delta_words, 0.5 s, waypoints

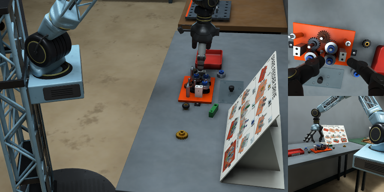R 198 835 1710, -5 100 1, 12 0 99, 49, tips 0 -37 176, 30 124 157, 0 35 178, -30 124 157. Camera 949, -2 50 86, 100 5 0

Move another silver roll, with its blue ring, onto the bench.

R left 16 down 6 near 13 ccw 5 tipleft 1 close 1t500500500i500500500m500500500r500500500
